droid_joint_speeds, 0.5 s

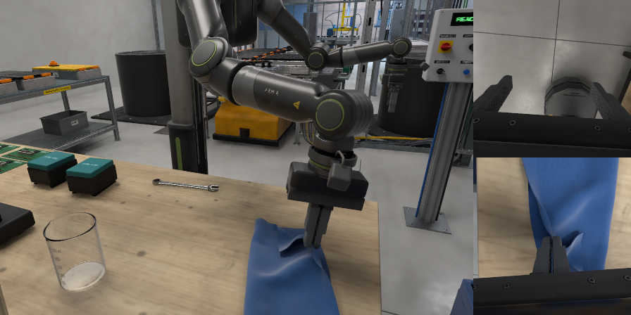R joints 30 46 43 33 -88 49, 491 -633 39, -11 -11 -99, -95 -27 14, 2. L joints 44 9 59 11 -102 6, 641 234 77, 0 0 -100, 0 -100 0, 110. Torso joints 880. Camera 539 -1069 361, -35 86 -38, 93 37 -2

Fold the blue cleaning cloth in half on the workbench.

[0.03, -0.01, -0.06, -0.01, -0.01, -0.02, 1.00, 0.00, 0.00, 0.00, 0.00, 0.00, 0.00, 0.00, 0.000]
